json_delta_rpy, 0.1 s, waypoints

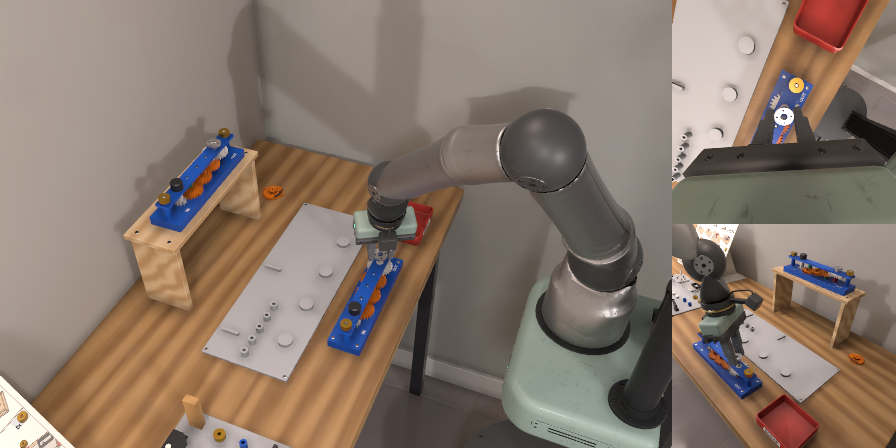R 429 2 78, 12 -20 -97, -86 -51 0, 27. Camera 122 903 1025, 30 -67 -67, -92 -39 -2

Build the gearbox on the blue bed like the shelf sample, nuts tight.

{"arm": {"position": {"x": -0.8, "y": -1.0, "z": -4.0}, "rotation": {"roll": 0.0, "pitch": 0.2, "yaw": -0.2}, "grip": 0.00}}
